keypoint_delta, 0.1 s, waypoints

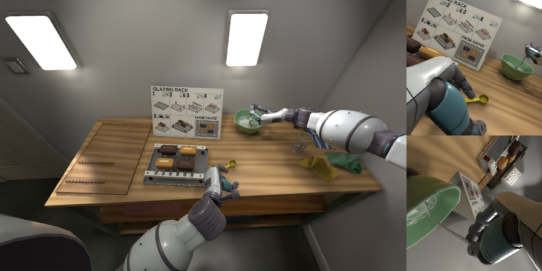R 289 527 701, -42 4 91, -87 28 -41, 0, tips 21 49 152, 32 66 154, 7 65 154. L 113 603 321, 67 64 38, 49 0 -87, 30, tips 21 -23 153, 22 -93 154, 9 -54 93. Base. Camera 726, 0 73 68, 100 0 0

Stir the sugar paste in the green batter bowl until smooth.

R500498517500500501500501501t507531486i497484493m500483490 L500499501502502495498501503t500501500i500501500m500500499 B500500500
